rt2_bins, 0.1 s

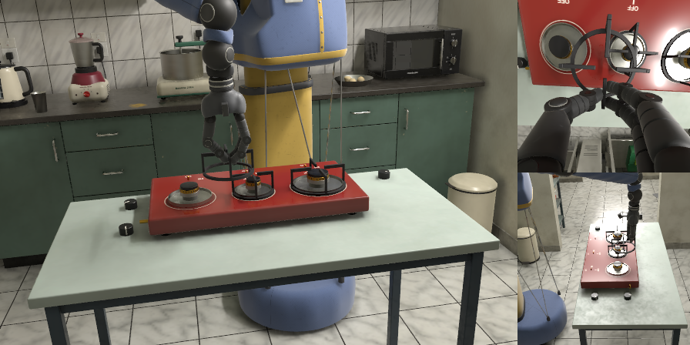R 716 -533 205, -5 5 -100, 24 97 4, 0, tips 0 -11 176, 15 11 178, -15 11 178. Base. Camera 1953 -950 632, -87 35 -34, 39 92 -5

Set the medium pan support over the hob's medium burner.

0 121 116 128 128 128 128 255 128 128 128 128 128 128 128 128 128 128 128 128
